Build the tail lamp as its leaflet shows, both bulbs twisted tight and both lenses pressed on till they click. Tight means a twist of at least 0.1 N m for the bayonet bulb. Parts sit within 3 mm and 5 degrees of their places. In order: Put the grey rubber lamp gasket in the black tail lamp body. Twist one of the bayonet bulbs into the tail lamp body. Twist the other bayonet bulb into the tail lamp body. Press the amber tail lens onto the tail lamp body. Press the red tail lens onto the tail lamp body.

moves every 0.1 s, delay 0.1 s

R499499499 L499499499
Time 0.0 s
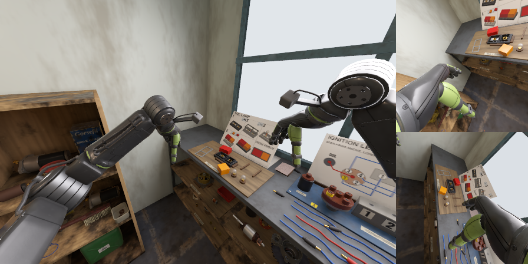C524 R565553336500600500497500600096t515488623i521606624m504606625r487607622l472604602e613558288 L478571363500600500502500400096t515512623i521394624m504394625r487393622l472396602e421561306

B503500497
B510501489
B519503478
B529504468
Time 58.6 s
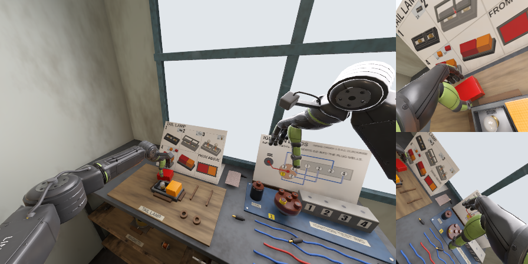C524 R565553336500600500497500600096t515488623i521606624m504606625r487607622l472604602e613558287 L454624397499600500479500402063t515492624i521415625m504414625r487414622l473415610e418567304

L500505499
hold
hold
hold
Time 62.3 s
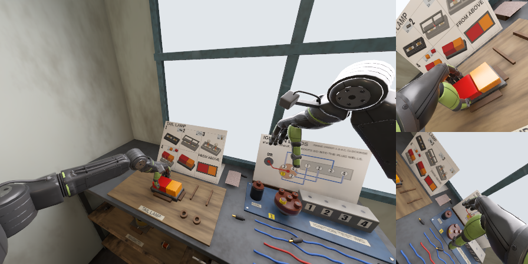C524 R565553336500600500497500600096t515488623i521606624m504606625r487607622l472604602e613558288 L457622375500600500457500410050t515486624i521421625m504421625r488421621l472425609e399564294

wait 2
L499506498
L500507498
hold
L499507498
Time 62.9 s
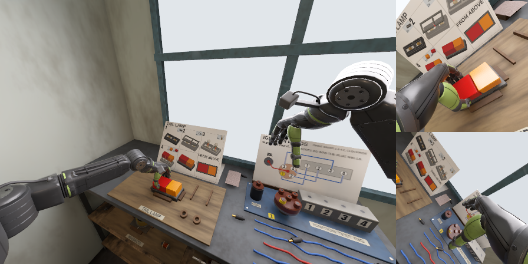C524 R565553336500600500497500600096t515488623i521606624m504606625r487607622l472604602e613558288 L457622375500600500457500410050t515486624i521421625m504421625r488421621l472425609e399564294

hold
hold
L499508498
L499510498e501500501
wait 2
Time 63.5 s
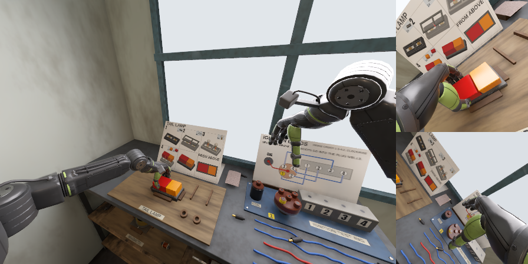C523 R565552336500600500497500600096t515488623i521606624m504606625r487607622l472604602e613558289 L457622376500600500457500410050t515487624i521422625m504421625r488421621l472425609e399563295

Lt503470494
hold
L499509498
L499506498
L499502499
L499499499
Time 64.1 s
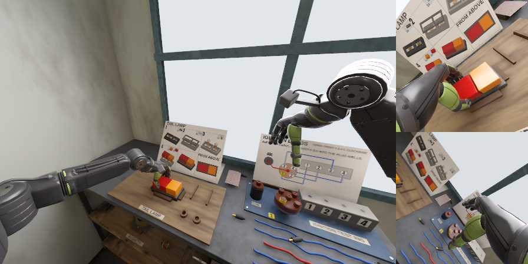C523 R565552336500600500497500600096t515488623i521606624m504606625r487607622l472604602e613558289 L457622376500600500457500410050t515487624i521421625m504421625r488421621l472425609e399563295

L499496498
hold
L500496498
hold
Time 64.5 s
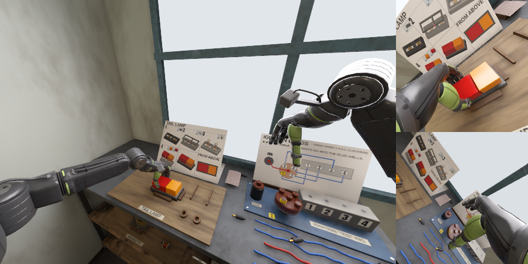C524 R565552336500600500497501600096t515488623i521606624m504606625r487607622l472604602e613558288 L456621375500600499457499410050t516486624i521421625m504421625r488421621l472425609e399562294

Lt500470494
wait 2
L500500499
L500501499
L500501499
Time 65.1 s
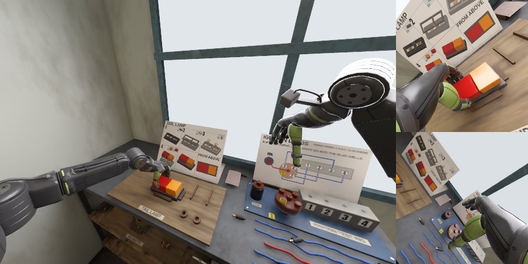C524 R565552336500600500497500600096t515488623i521606624m504606625r487607622l472604602e613558288 L457621375500600499457499410050t515486624i521421625m504421625r488421621l472425609e399562294

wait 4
L500500499
hold
hold
Lt500485498i500508499m500504499r500502500
Lt501500500i500501500m500501500r500501500
Lt500502500i500498500m500498500r500498500l500498500
Lt500504500i500496500m500496500r500495500l500495500
L500500498t500510500i500490500m500489500r500489500l500487500
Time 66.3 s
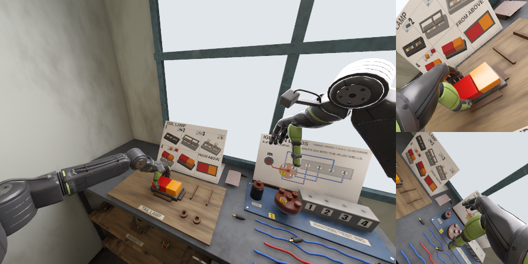C524 R565552336500600500497500600096t515488623i521606624m504606625r487607622l472604602e613558288 L457622375500600499457499410055t515489624i521419625m504419625r488420621l472423609e399562294

Lt500509500i500491500m500491500r500491500
Lt500504500i500495500m500495500r500495500
hold
Ll500498500
Lt500499500
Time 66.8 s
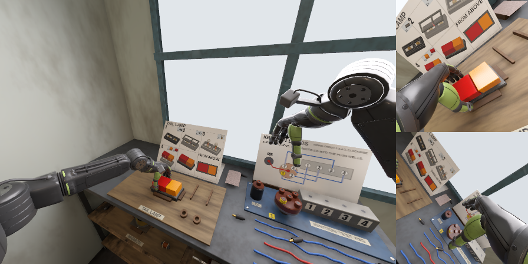C524 R565552336500600500497500600096t515488623i521606624m504606625r487607622l472604602e613558288 L457622374500600499457499410071t515497625i521410625m504410625r488410621l472411609e399563294

Ll500498499
hold
hold
hold
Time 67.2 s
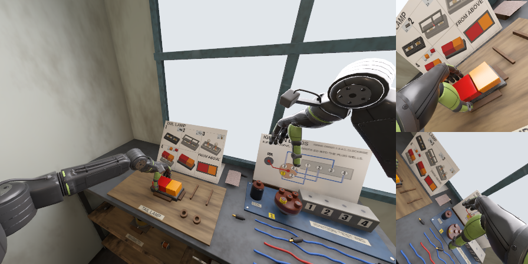C524 R565552336500600500497500600096t515488623i521606624m504606625r487607622l472604602e613558288 L457622375500600499457499410071t515496624i521410625m504410625r488410621l473412609e399563294

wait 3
L499485499
L498471497
L491463491
L484465483
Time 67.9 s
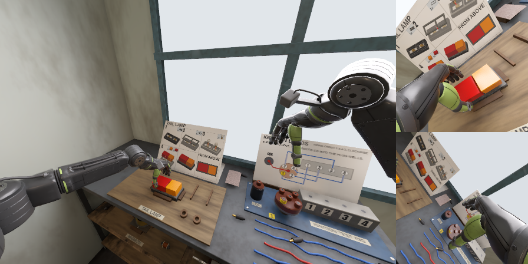C524 R565552336500600500497500600096t515488623i521606624m504606625r487607622l472604602e613558288 L456618374500600499457499410071t515496624i521410625m504410625r488410621l473412609e398560293

L476467479
L472470476500500500500e476487476
L473473477e478488476
L478476479500500500500
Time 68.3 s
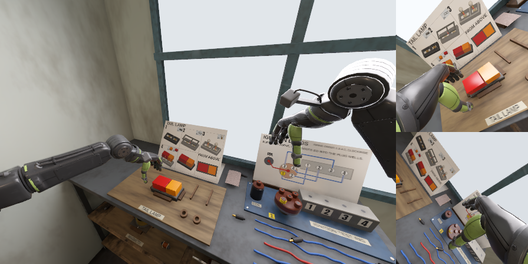C524 R565552336500600500497500600096t515488623i521606624m504606625r487607622l472604602e613558288 L449604368500600500457500410071t515496624i521410625m504410625r488410621l473412609e389555285

L484482485
L489487489
L495493494
hold
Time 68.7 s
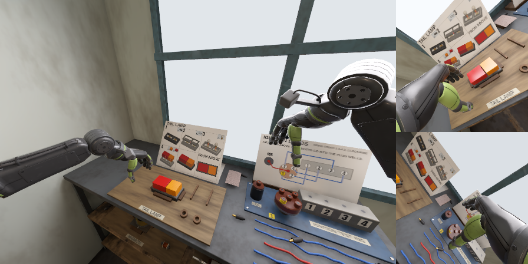C524 R565552336500600500497500600096t515488623i521606624m504606625r487607622l472604602e613558288 L440595360500600500457500410071t515496624i521410625m504410625r488410621l473412609e383552278

hold
hold
hold
hold
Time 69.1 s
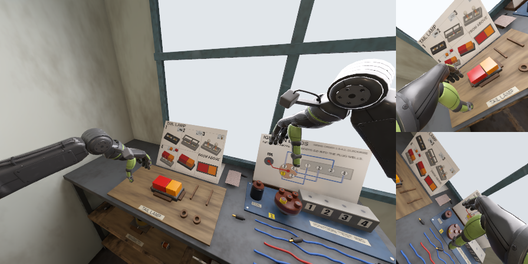C524 R565552336500600500497500600096t515488623i521606624m504606625r487607622l472604602e613558288 L440594359500600500457500410071t515496624i521410625m504410625r488410621l473412609e383552277

hold
hold
hold
hold
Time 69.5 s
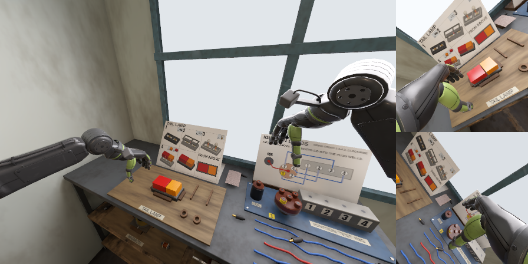C524 R565552336500600500497500600096t515488623i521606624m504606625r487607622l472604602e613558288 L440594359500600500457500410071t515496624i521410625m504410625r488410621l473412609e383552277

done
